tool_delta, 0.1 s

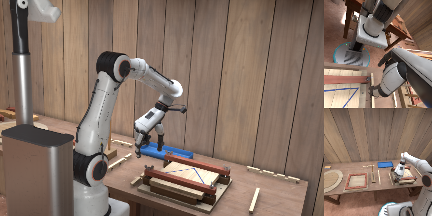R -23 605 1431, 5 100 8, -81 9 -57, 60, tips 21 10 177, 21 122 178, 9 61 106, -14 57 94, -30 55 85. Base. Camera 790, 2 27 96, 100 -6 0

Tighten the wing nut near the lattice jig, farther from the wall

R502509462516493500500t501500500i500500500m500500500r500500500l500500500 B500500500
